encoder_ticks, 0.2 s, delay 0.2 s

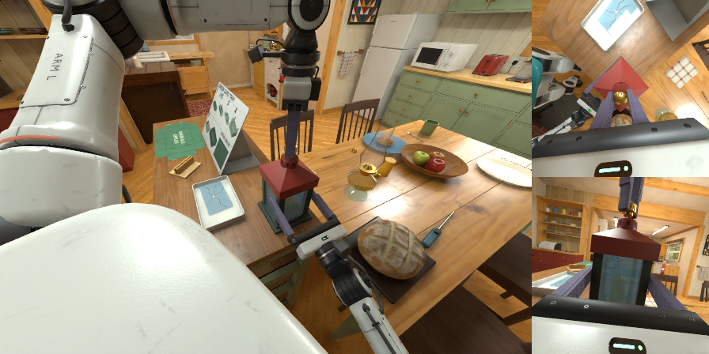R joints 29 4 -66 81 -13 12 -139, 439 259 110, 33 93 17, 94 -33 0, 112. L joints -41 132 55 97 120 -91 165, 447 286 258, 0 0 -100, 81 58 0, 31. Torso joints 403. Base. Head 45 41. Camera 130 59 500, 53 53 -66, 70 -71 0
2379,2090,1301,2973,1903,2184,469,112,1577,3547,2668,3152,3417,1017,3922,31,403,0,0,2048,2557,2519

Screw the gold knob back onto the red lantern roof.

2379,2090,1301,2972,1903,2184,469,105,1575,3545,2665,3157,3414,1023,3923,0,403,0,0,2048,2556,2518
